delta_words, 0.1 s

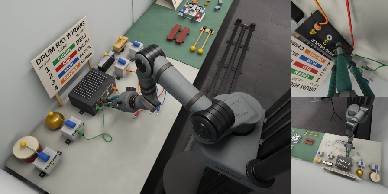R -145 922 611, -73 58 37, 51 82 -26, 17. Base. Camera 980, 5 82 57, 100 -7 0

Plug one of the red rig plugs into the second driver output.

R right 2 near 3 open 15 B500500500
